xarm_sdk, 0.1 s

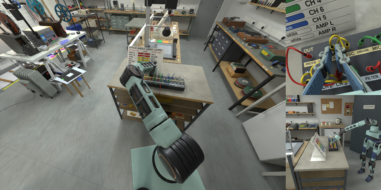R 812 -112 948, 60 -23 -76, -36 -93 0, 10. Base. Camera -4 123 1594, 64 -10 -76, -16 -99 0
arm.set_servo_cartesian([812.1, -112.0, 948.2, -179.9, -40.2, -21.0])
arm.set_gripper_position(64)
base.move(0.0, 0.0, 0.0)

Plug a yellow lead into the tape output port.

arm.set_servo_cartesian([812.1, -112.0, 934.1, -179.9, -39.9, -21.0])
arm.set_gripper_position(0)
base.move(0.0, -0.2, 0.0)
